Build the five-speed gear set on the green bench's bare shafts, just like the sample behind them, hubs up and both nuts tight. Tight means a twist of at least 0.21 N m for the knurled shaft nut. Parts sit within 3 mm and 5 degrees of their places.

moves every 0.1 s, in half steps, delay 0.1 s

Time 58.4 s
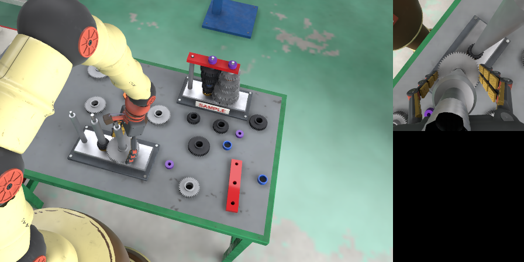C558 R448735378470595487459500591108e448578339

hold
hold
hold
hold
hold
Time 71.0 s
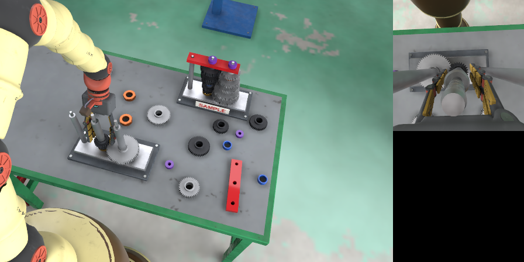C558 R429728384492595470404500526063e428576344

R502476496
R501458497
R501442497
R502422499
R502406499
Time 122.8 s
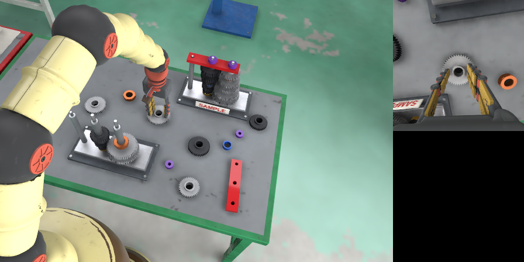C558 R476741423500600500406500534043e451594355

hold
hold
hold
hold
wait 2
R499488496
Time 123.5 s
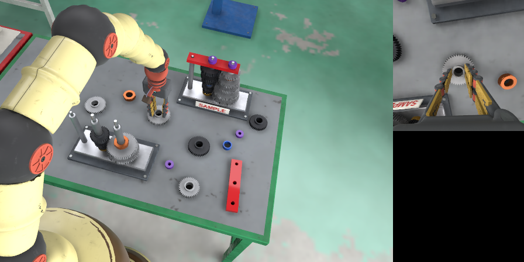C558 R476741423500600500406500534035e451594355

R497474492
R492452488
R488432479
R482414466500498500500
R476404458
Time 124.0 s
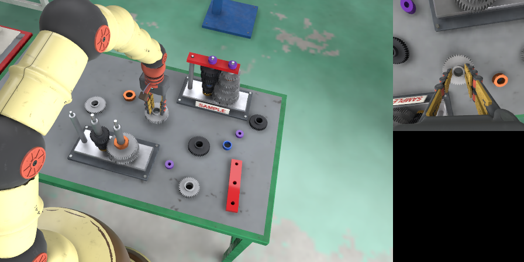C558 R474731419500600501406500534035e449588351

R471400454497498499500
R471400450497496499500
R470400448
R468400447498498501500
R468400447498498501500
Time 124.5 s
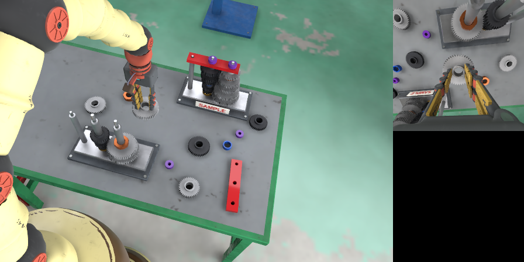C558 R464703405501600501405500532035e439564329

R468400447498496501500
R467406445
R466414443500498500500
R466432439500496500500
R463452435498496501500
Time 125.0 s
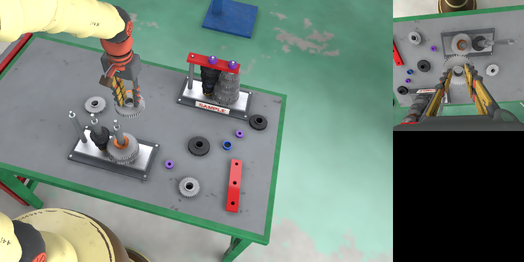C558 R456683391501600501404500530035e432552311

R467474440
R471490450498498501500
R480500463498496501500
R489502476
R497498488
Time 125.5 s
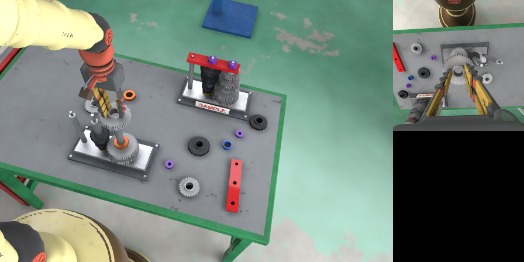C558 R447680378500600500404500527035e427547297

hold
R501492497
hold
hold
R502500499
R502512499
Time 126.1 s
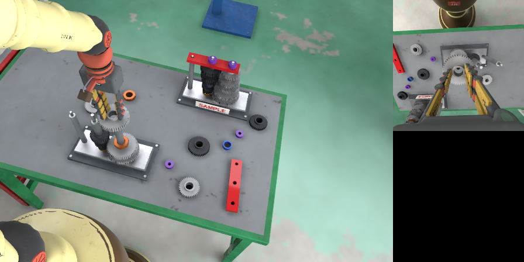C558 R447680377500600500404500527035e427547297

R503528498
R503542498
R502554496
R501560497
R501568497
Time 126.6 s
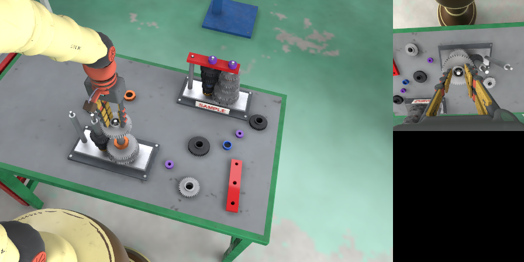C558 R447693378500600500404500527035e428550304

R501574497
R499568496
R499556496
R499534496
R499518496500500500514
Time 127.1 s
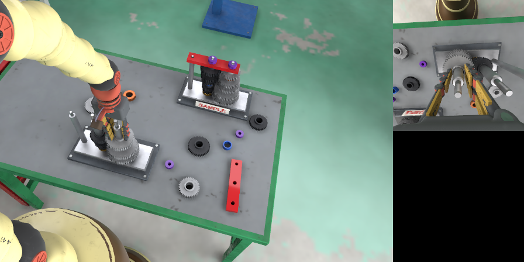C558 R447713378500600500404500527035e432558317

R501504497
hold
R501492497501500502500
hold
hold
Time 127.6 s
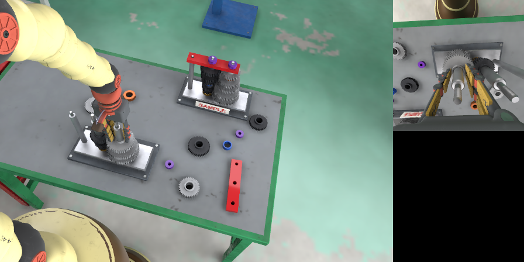C558 R447714378500600500404500527047e432559318

hold
hold
hold
hold
R499486496
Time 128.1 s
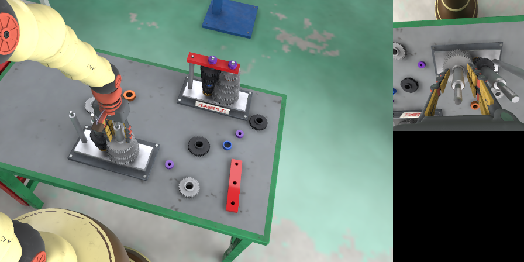C558 R447714378500600500404500527049e432560319

R501472497
R502450499
R502430496
R502410496
R506400498
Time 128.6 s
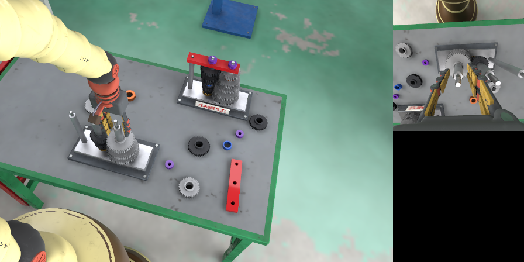C558 R447702378500600501404500527049e430555312

R519404504500502500500
R533422509499504498500
R555450516499508498500
R572478524500510500500
R586508526500510500500
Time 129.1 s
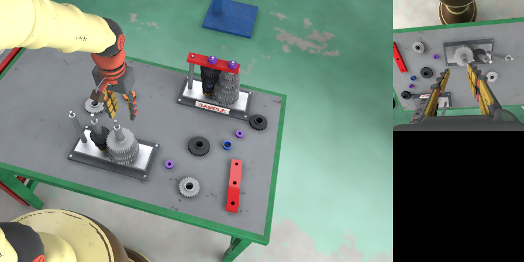C558 R458682381500600501405500532049e431549303

R594528528500510500500
R598538527502512499500
R598540527503512498500
R598540527503512498500
R597540528502512496500
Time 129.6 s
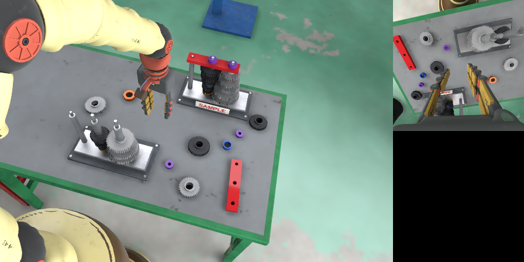C558 R482691389500600502409499541049e442555314

R597540528502512496500
R597540528502512496500
R597540528502512496500
R595542530503512498500
R595540530503512498500
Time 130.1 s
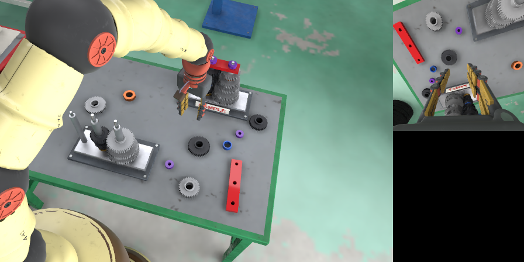C558 R512704398501600502414499552049e462570328

R596540531502512496500
R596540531502512496500
R595540530502512496500
R595540530504510495500
R595540530504510495500
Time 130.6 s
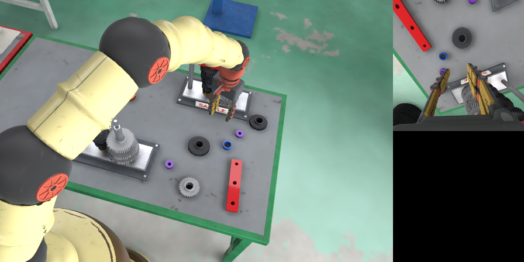C558 R536715405502600503420500560049e476585336

R593540531502512496500
R595540532502512496500
R593540531504512495500
R591538530505512497500
R578532526503510498500
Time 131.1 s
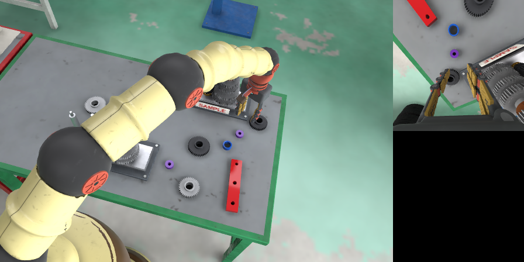C558 R563726414503600504427500568049e491608343

R565528521502508496500
R542518515502506496500
R523508509502504496500
R509500503
hold
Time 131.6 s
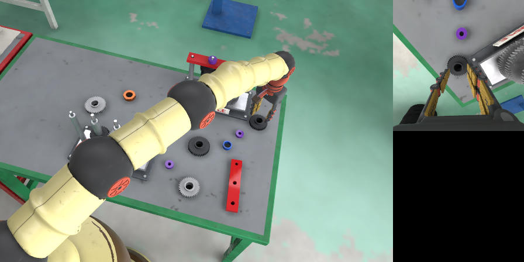C558 R577732418504600505431500573049e500630346

hold
hold
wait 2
R493496497
R492494498
hold
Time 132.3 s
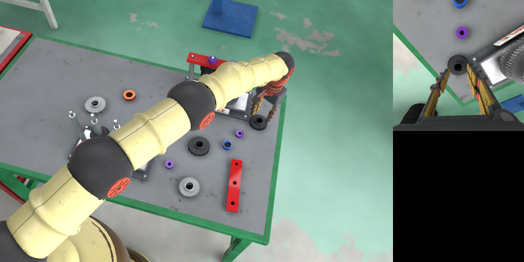C558 R577733418505600505431500573049e500630346

hold
hold
R498504497
R497512495
R497522495
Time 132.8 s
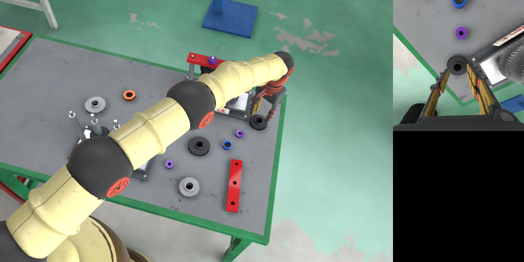C558 R576733418505600505431500573049e500630346

R497526495
R497524495
R498514497
R498502497
R495498496
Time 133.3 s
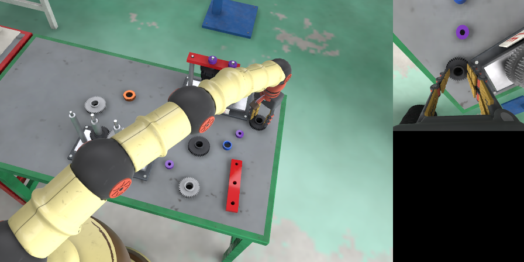C558 R577740418505600505431500573049e500635346

hold
R496496498500500500476
hold
hold
hold
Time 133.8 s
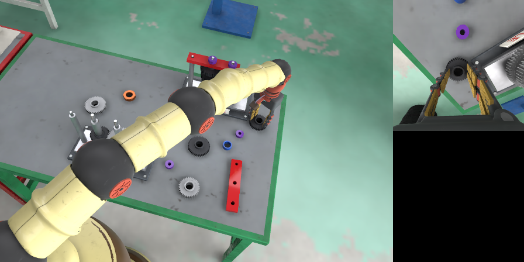C558 R576740418505600505431500573049e500635346

hold
hold
hold
hold
hold
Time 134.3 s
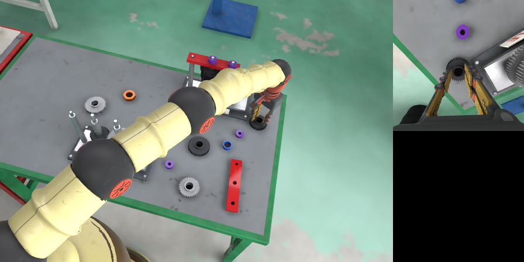C558 R576740418505600505431500573035e500635346

hold
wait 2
R495484496
R491470497
R479450495502498499500
R462438490500496500500
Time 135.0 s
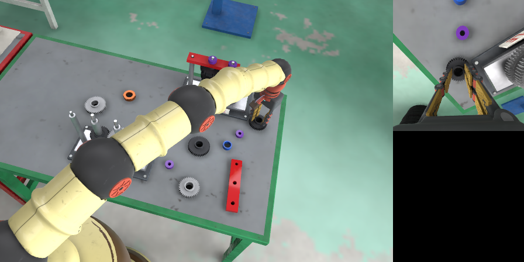C558 R576739418505600505431500573035e500633346

R439432481500494500500
R419436477500492500500
R407442477498490501500
R400448474497490502500
R398452475498490501500
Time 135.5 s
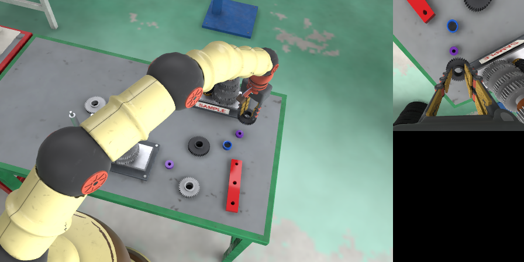C558 R559724413506600506427500568035e489605342

R397452473498488501500
R399452472499488503500
R400452474499490503500
R398452475498490501500
R398452475498490501500
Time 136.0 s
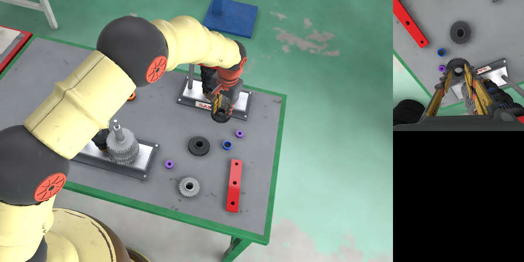C558 R529711406505600507420500560035e469579334

R398450475498490501500
R400452474499488503500
R400452474499488503500
R397452473497490502500
R398452475498490501500
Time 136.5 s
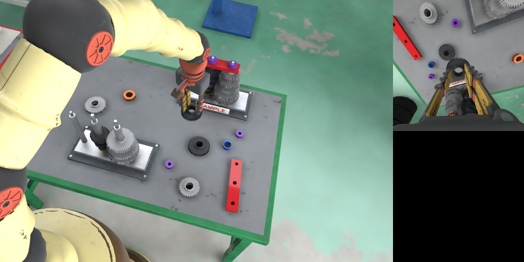C558 R501700399504600507414500551035e452564324

R399452477498488501500
R400452474498488501500
R401452475499490503500
R401452475499490503500
R401454475498490501500
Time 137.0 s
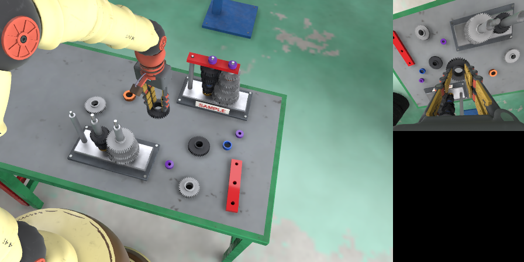C558 R473688393504600507409500543035e436553311

R400458474498488501500
R399464472499488503500
R397472473499490503500
R398482475499490503500
R408490478499490503500
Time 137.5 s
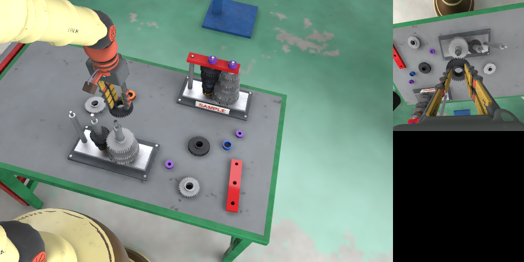C558 R445680386503600507406501533035e425547298

R423494480499490503500
R447496486
R467496491499496503500
R485494496
R496494498
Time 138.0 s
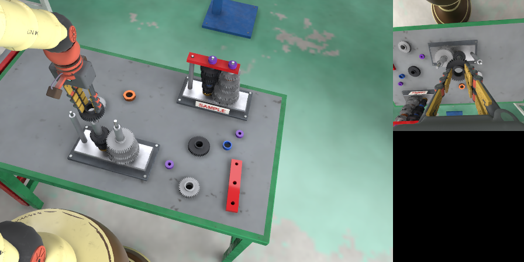C558 R429680382502600507404500527035e422546295

R502494499500500500500
hold
R501496497
R502506496
R503518498
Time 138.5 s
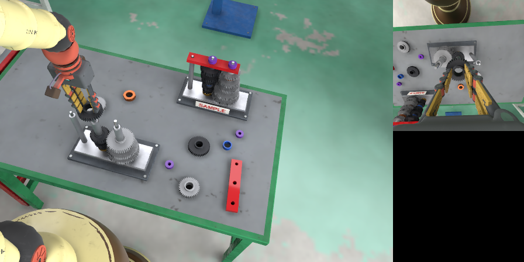C558 R428680382502600507404500527035e422546295

R503538498
R503552498
R502562496
R502562496
R501564494
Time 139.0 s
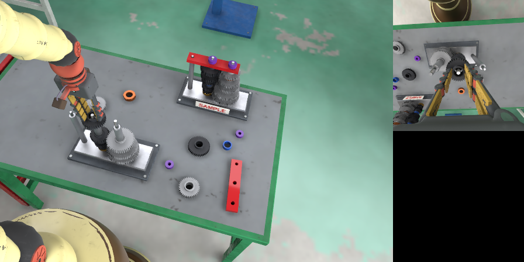C558 R429693383502600506404500527035e422550303

R499564496
R501546497
R501526497502500499515
R502506496500500500514
hold
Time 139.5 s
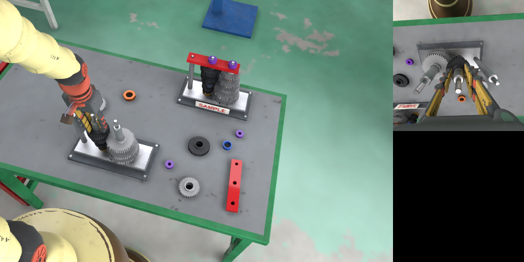C558 R429708382502600507404501527035e423556314

hold
hold
R501498497
hold
hold
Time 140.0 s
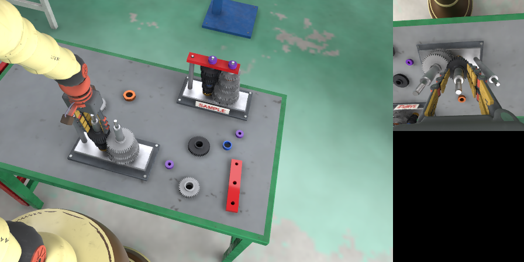C558 R429708382502600506404500527049e423556314

hold
hold
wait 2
R505496497
hold
R505498497
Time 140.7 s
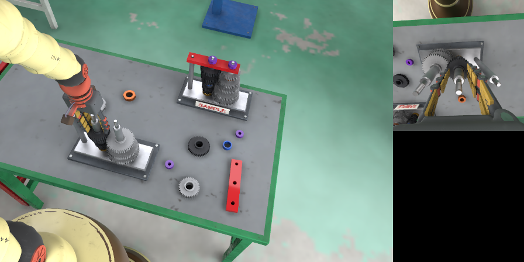C558 R429708382502600506404500527049e423556314

hold
hold
R501494497
R501484497
R502470499
R502446499
